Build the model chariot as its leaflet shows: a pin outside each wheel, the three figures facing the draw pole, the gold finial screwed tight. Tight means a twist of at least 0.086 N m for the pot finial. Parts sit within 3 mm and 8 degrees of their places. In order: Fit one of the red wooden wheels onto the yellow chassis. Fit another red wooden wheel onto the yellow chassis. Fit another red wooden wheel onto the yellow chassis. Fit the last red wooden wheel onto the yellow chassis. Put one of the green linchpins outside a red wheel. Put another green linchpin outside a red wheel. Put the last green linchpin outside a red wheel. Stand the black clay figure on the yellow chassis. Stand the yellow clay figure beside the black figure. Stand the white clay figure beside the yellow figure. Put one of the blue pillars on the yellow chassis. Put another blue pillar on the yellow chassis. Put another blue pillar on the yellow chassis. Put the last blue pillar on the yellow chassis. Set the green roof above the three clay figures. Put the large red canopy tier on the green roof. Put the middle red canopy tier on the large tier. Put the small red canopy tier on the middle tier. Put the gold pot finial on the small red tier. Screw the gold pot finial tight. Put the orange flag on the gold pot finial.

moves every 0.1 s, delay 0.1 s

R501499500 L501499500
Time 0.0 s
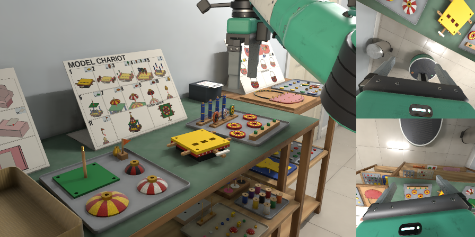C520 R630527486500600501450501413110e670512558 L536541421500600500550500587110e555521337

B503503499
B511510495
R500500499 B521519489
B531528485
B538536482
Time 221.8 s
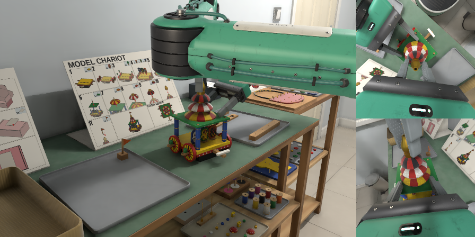C520 R526580490431553451443500582075e649540553 L519561484500600500475500403036e502518393

L500500498500443500500
L501501498500443500500e500501500
L500499499500443500500
L500499500500443500500e501496502
L500500499500444499500
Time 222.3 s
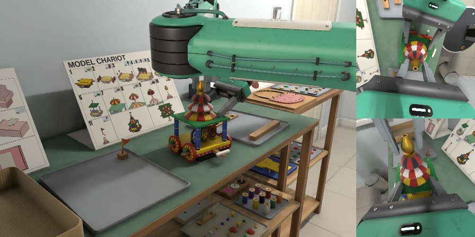C520 R526580490431553451443500582075e648539552 L519561483500600500572500430036e502518393

L500498499500444499500
L500499499500444500500
L500500499500444500500e501497503
L500500499500442500500
L500499499500443499500
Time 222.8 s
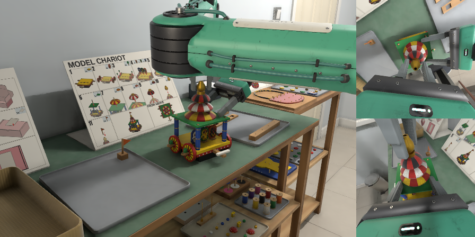C520 R526580490431553451443500582075e649540552 L519561483500600500597500525036e502517393

L500499499500443499500
L500499499500443500500e500499500
L500499499500443500500
L501500499500444500500e501498502
L501501499500444500500
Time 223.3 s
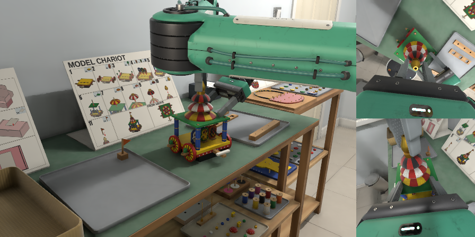C520 R526580490431553451443500582075e648540552 L519561483500600500518500598036e502516392

L500499500500443500500
L500498500500443500500e500498500
L500500499500447500500
L500500499501467500500
hold
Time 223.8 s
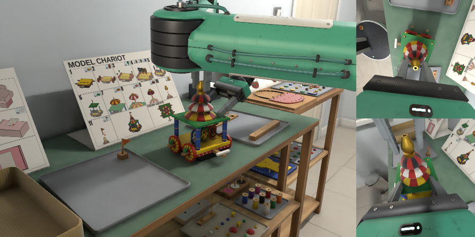C520 R526580490431553451443500582075e648539552 L519561484500600500432500573036e502515393

L500499499500498500500
hold
L500499499500500500464
hold
hold
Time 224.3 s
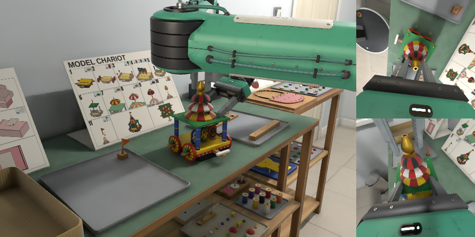C520 R526580490431553451443500582075e648539552 L519561483500600500424500566027e502516392

hold
L500499499500513500500
L500500499500535500500e501499502
L500500499500551500500
L500500499500555500500
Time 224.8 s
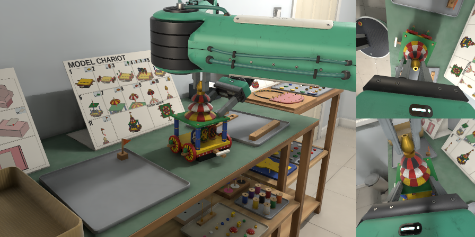C520 R526580490431553451443500582075e649540552 L519561483500600500441500581025e502516392

L500500499500556500500e500503501
L501500499500556500500
L500500499500556500500
L500500499500558500500e500502500
L500500499500557500500
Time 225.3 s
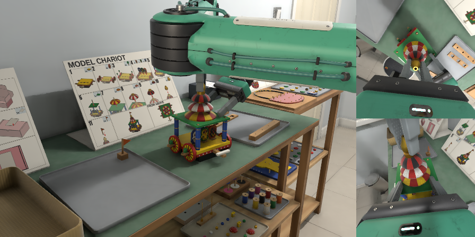C520 R526580490431553451443500582075e648539552 L519561483500600500538500592025e502517393

L500500499500556500500
L500500499501556500500
L500500499501557500500e500501500
L500500499500557500500
L500500499500557501500
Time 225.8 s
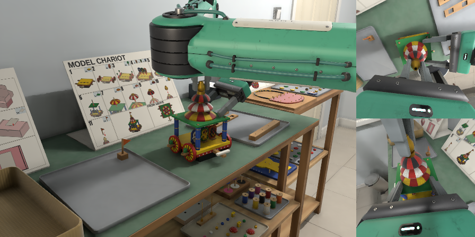C520 R526580490431553451443500582075e648539552 L519561483500600500599500513025e502518392

L500500499500557501500
L500500499500557500500e501499502
L500500499500557500500
L500500499500556500500
L500500499501557500500e500501501
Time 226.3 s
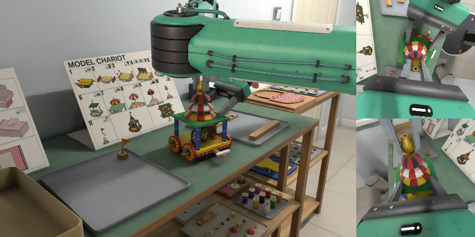C520 R526580490431553451443500582075e649540552 L519561483500600500562500422025e502518393

L500500499501556500500
L500500499501556501500
L500500499501557501500
L500500499500557500500e501500502
L500500499500557500500
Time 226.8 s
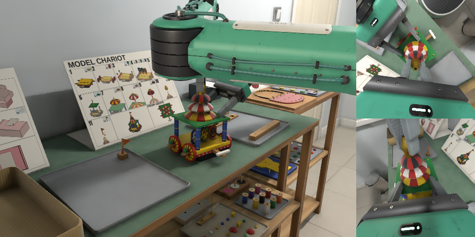C520 R526580490431553451443500582075e649540552 L519561483500600500455500411025e502518393

L500500499500557500500
L500500499500556500500e500500501
L500500499501544500500
L500500499501523500500
hold
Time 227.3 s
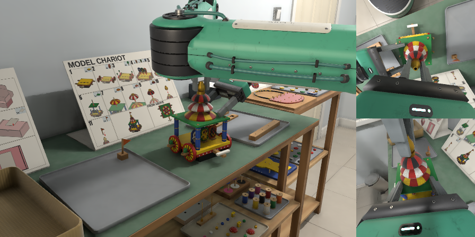C520 R526580490431553451443500582075e648539552 L518561484500600500403500477025e502518393

hold
hold
L500500499500500500515
L500500499500500500511
hold
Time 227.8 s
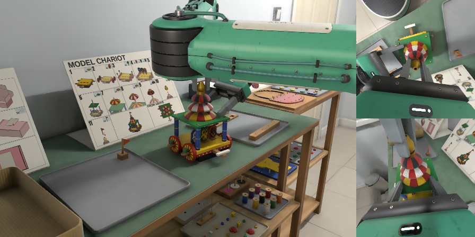C520 R526580490431553451443500582075e648539552 L518561483500600500401500483037e502519393

hold
L501499499500487500500
L501499499500465500500
L500499499500449500500e501498503
L500500499500444500500
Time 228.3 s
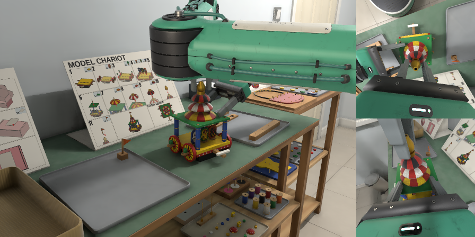C520 R526580490431553451443500582075e648540552 L519561483500600500412500452036e502519393

L500499500500444500500
L500499500500444500500
L500500499500443499500e500500500
L500500499500443499500
L500499499500443500500
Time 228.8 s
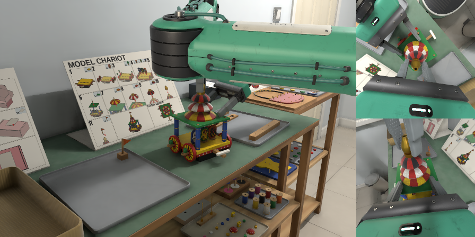C520 R526580490431553451443500582075e649540552 L519561484500600500486500401036e502519393

L500500499500443500500e501497503
L500499499500444500500
L500499499500444500500
L501499499500444499500
L501500499500443499500e501498503
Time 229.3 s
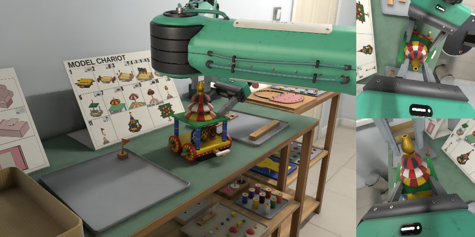C520 R526580490431553451443500582075e649540552 L519561484500600500584500446036e502518393

L500499499500443500500
L500499499500444500500
L500499499500443499500
L500500499500444499500e500499501
L500499499500444500500
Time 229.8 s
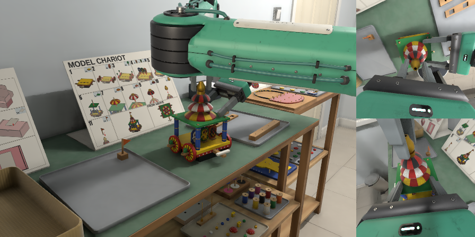C520 R526580490431553451443500582075e649540552 L519561483500600500593500536036e502518393

L500499499500443500500
L501501499500443499500e500502500
L500500499500443499500
L500499499500443500500e501497502
L500500499500443500500
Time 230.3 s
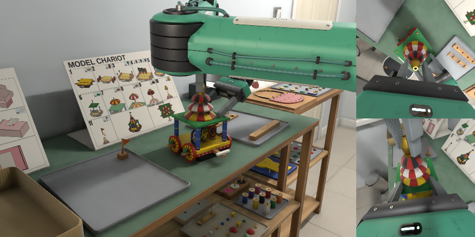C520 R526580490431553451443500582075e649540552 L519561483500600500508500600036e502516392

L500499499500443500500
L500498500500444500500e500499500
L500499499500455500500
L500500499500478500500
hold
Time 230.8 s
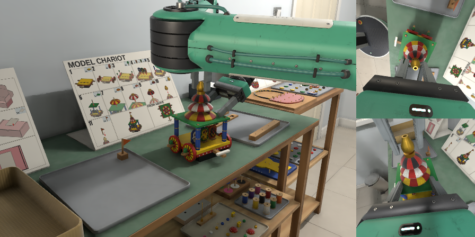C520 R526580490431553451443500582075e648539552 L519561484500600500428500570036e502516393

hold
L501499499500500500464
hold
hold
hold
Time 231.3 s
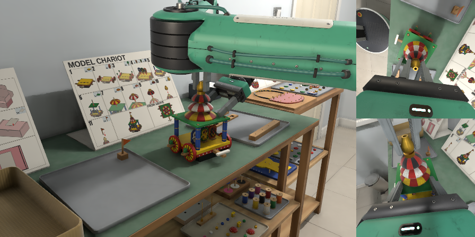C520 R526580490431553451443500582075e648539552 L519561483500600500424500565026e502516393

L500499499501504500500
L500499499501523500500
L500499499500544500500e501499502
L500500499500554500500
L500500499500557500500
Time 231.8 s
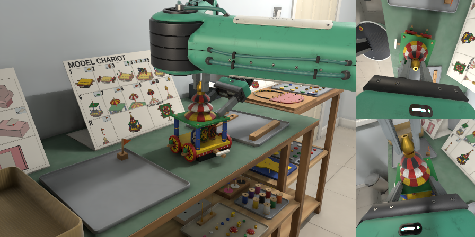C520 R526580490431553451443500582075e649540552 L519561483500600500458500591025e502516392

L500500499500557500500
L500500499500556500500e501501503
L500500499500556500500
L500500499501557501500
L500500499501557501500e500500501
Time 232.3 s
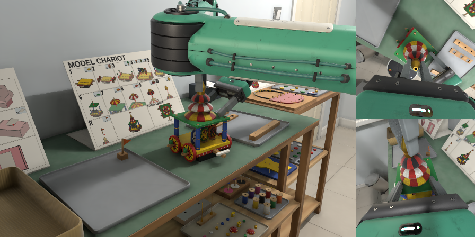C520 R526580490431553451443500582075e649540552 L519561483500600500548500588025e502517393

L500500499500557500500
L500500499500557500500
L501500499500556500500
L500500499500557500500e501499503
L500500499500557501500
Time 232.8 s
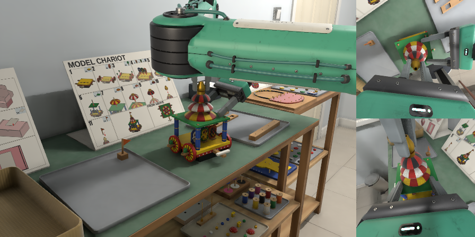C520 R526580490431553451443500582075e649540552 L519561483500600500600500504025e502518392

L500500499500557501500
L500500499500557500500
L500500499500557500500e500502500
L500500499500557500500
L500500499501557500500
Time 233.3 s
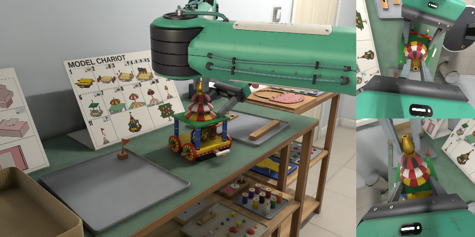C520 R526580490431553451443500582075e648539552 L519561483500600500544500410025e502518393

L500500499501557500500e500502500
L500500499501556501500
L500500499500556501500
Re497503499 L500500499500557500500e501500501
L500500499500557500500
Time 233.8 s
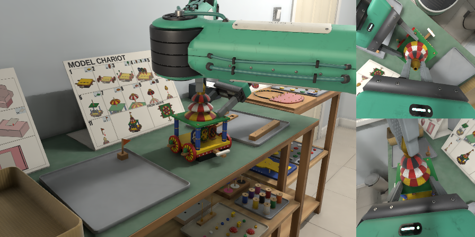C520 R526580490431553451443500582075e648539552 L519562483500600500455500411025e502519393

L500500499500557500500
L500500499500553500500
L500500499500534500500
hold
hold
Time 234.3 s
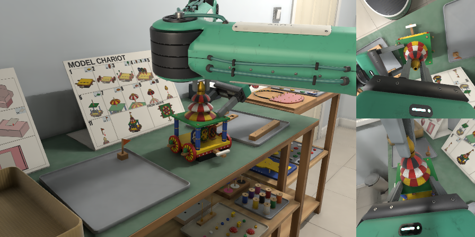C520 R526580490431553451443500582075e649540552 L519562483500600500402500481025e502519393

L500500499501500500500
hold
L500500499500500500500
L500500499500500500514
L500500499500500500511e500497500
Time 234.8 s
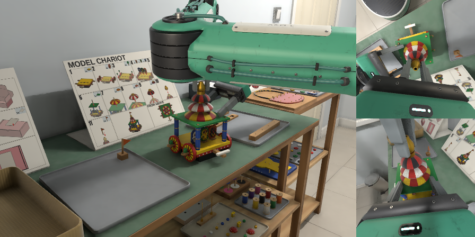C520 R526580490431553451443500582075e649540552 L519562483500600500402500482025e502520393

hold
hold
L501501499500496500500
L500499500500477500500
L500499500500456500500
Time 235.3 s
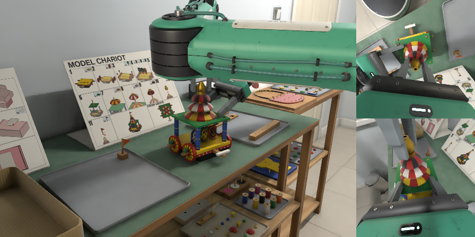C520 R526580490431553451443500582075e648539552 L519562483500600500402500481036e502519392

L500499499500445500500e501499501
L501499499500444500500
L500499499500443500500
L500498500500443500500e501498503
L500500499500443499500
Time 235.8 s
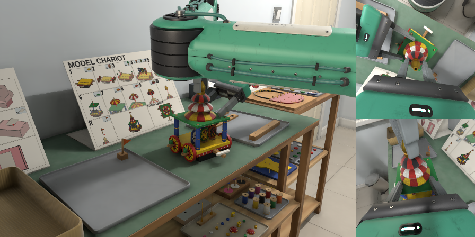C520 R526580490431553451443500582075e649540552 L519561484500600500456500410036e502519393

L500499499500444499500
L500500499500444500500e500500500
L500500499500444500500
L501500499500443500500e500499500
L501500499500442499500
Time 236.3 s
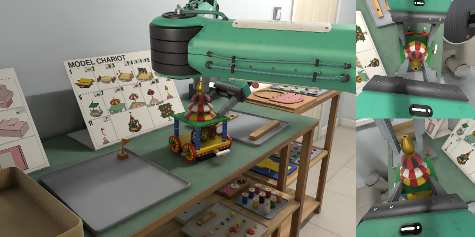C520 R526580490431553451443500582075e648539552 L518561484500600500555500416036e502518393

L500499499500443499500e501497503
L500500499499444500500
L500498499500444500500
L500498499500444500500
L500500499500443499500e500500500
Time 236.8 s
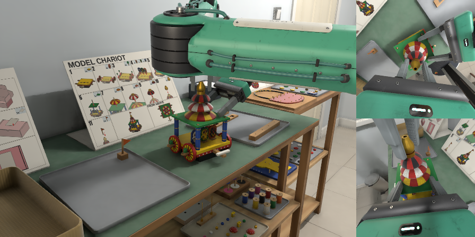C520 R526580490431553451443500582075e649540552 L519561484500600500599500515036e502518393

L500500499500443499500
L500500499500443500500
L500500499500443500500e501498502
L500499500500443500500
L500499499500443500500
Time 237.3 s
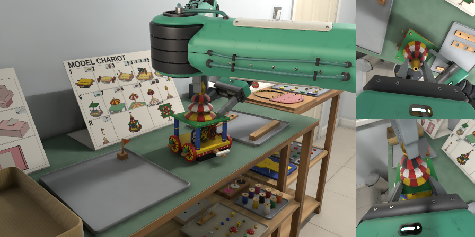C520 R526580490431553451443500582075e648540552 L519562483500600500547500588036e502517393

L500498499500444500500
L500500499500447500500e500499500
L501500499500466500500
L501500499501487500500
hold
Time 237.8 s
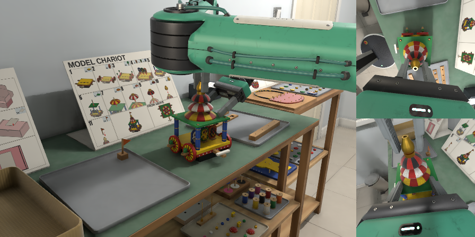C520 R526580490431553451443500582075e648539552 L519561484500600500459500591036e502516393

hold
hold
L500499499500500500464
hold
hold
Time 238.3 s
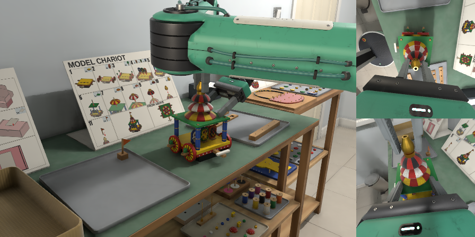C520 R526580490431553451443500582075e649539552 L519562483500600500457500590026e502516392

hold
L500499499500513500500
L500499499500535500500
L500499499500551500500e501500503
L500500499500556500500
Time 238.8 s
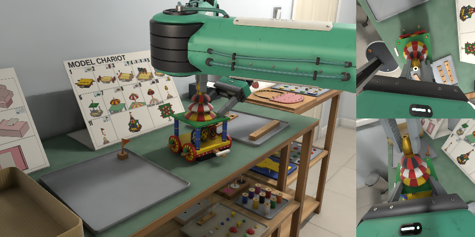C520 R526580490431553451443500582075e649540552 L519562483500600500499500600025e502517392

L500500499500556500500
L500499499500557500500
L500499499500557501500e501499503
L500500499500557501500
L500500499500556500500
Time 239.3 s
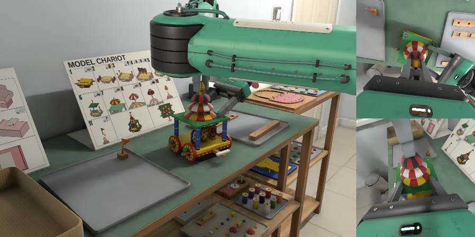C520 R526580490431553451443500582075e649540552 L519562483500600500580500560025e502517392

L500500499500556500500e500502501
L500500499500557500500
L500500499500557500500
L501500499500556501500
L500500500501556500500e501500501
